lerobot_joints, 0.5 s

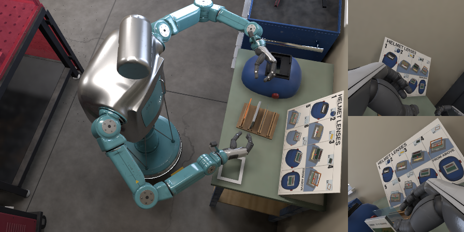R joints 66 37 -76 95 -140 8 -75, 575 10 965, -1 97 -26, 100 1 0, 19, tips 16 29 125, 21 64 125, 4 64 125. L joints 51 66 -37 95 126 -40 24, 559 253 1072, -1 -95 -32, -100 0 1, 24, tips 15 -27 124, 21 -66 125, 4 -67 125. Torso joints 274. Base. Camera 540 -511 2244, -21 35 -91, 92 39 -6
{"right_j1.pos": 65.8, "right_j2.pos": 36.6, "right_j3.pos": -76.3, "right_j4.pos": 94.6, "right_j5.pos": -140.2, "right_j6.pos": 8.1, "right_j7.pos": -74.7, "right_grip.pos": 20, "right_thumb_x.pos": 15.5, "right_thumb_y.pos": 29.5, "right_thumb_z.pos": 124.5, "right_index_x.pos": 21.4, "right_index_y.pos": 63.8, "right_index_z.pos": 125.4, "right_middle_x.pos": 4.4, "right_middle_y.pos": 63.7, "right_middle_z.pos": 125.4, "left_j1.pos": 51.0, "left_j2.pos": 65.7, "left_j3.pos": -36.7, "left_j4.pos": 95.3, "left_j5.pos": 126.0, "left_j6.pos": -40.3, "left_j7.pos": 24.0, "left_grip.pos": 25, "left_thumb_x.pos": 15.2, "left_thumb_y.pos": -27.1, "left_thumb_z.pos": 124.3, "left_index_x.pos": 21.1, "left_index_y.pos": -66.2, "left_index_z.pos": 125.2, "left_middle_x.pos": 4.1, "left_middle_y.pos": -66.7, "left_middle_z.pos": 125.2, "t1.pos": 274.0, "forward.pos": 0.0, "left.pos": 0.0, "turn_left.pos": 0.0}

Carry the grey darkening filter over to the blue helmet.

{"right_j1.pos": 61.2, "right_j2.pos": 25.8, "right_j3.pos": -74.4, "right_j4.pos": 81.8, "right_j5.pos": -141.8, "right_j6.pos": 1.2, "right_j7.pos": -76.9, "right_grip.pos": 20, "right_thumb_x.pos": 15.5, "right_thumb_y.pos": 29.2, "right_thumb_z.pos": 124.5, "right_index_x.pos": 21.3, "right_index_y.pos": 63.8, "right_index_z.pos": 125.4, "right_middle_x.pos": 4.4, "right_middle_y.pos": 63.7, "right_middle_z.pos": 125.4, "left_j1.pos": 50.0, "left_j2.pos": 60.1, "left_j3.pos": -36.0, "left_j4.pos": 90.7, "left_j5.pos": 127.4, "left_j6.pos": -40.1, "left_j7.pos": 20.4, "left_grip.pos": 27, "left_thumb_x.pos": 15.3, "left_thumb_y.pos": -26.5, "left_thumb_z.pos": 124.6, "left_index_x.pos": 21.1, "left_index_y.pos": -66.7, "left_index_z.pos": 125.5, "left_middle_x.pos": 4.1, "left_middle_y.pos": -66.6, "left_middle_z.pos": 125.2, "t1.pos": 274.4, "forward.pos": 0.0, "left.pos": 0.0, "turn_left.pos": 0.0}
